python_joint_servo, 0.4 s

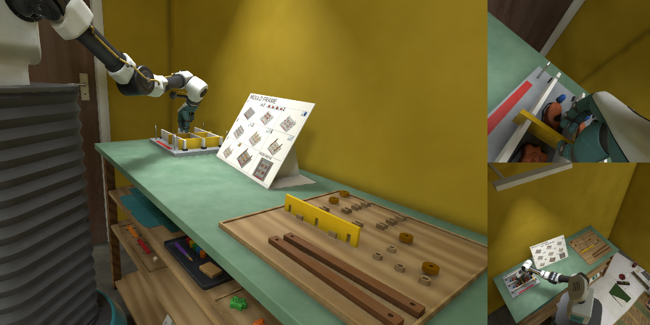R joints 47 10 51 39 -73 -60, 643 -228 865, 6 0 -100, 65 76 4, 18, tips 15 30 124, 24 63 125, 6 63 126, -10 40 64, -21 39 59. Torso joints 395. Base. Camera -679 -879 1126, 93 26 -27, 28 -96 5
arm.servo_j([0.813, 0.166, 0.884, 0.680, -1.269, -1.043])
arm.gripper.move(0.018)
arm.move_thumb(0.015, 0.030, 0.124)
arm.move_index(0.024, 0.063, 0.125)
arm.move_middle(0.006, 0.063, 0.126)
arm.move_ring(-0.010, 0.040, 0.064)
arm.move_little(-0.021, 0.039, 0.059)
torso.move(0.395)
base.move(0.000, 0.000, 0.000)

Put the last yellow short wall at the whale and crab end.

arm.servo_j([0.726, 0.203, 1.082, 0.701, -1.363, -0.971])
arm.move_middle(0.006, 0.064, 0.125)
arm.move_ring(-0.010, 0.041, 0.066)
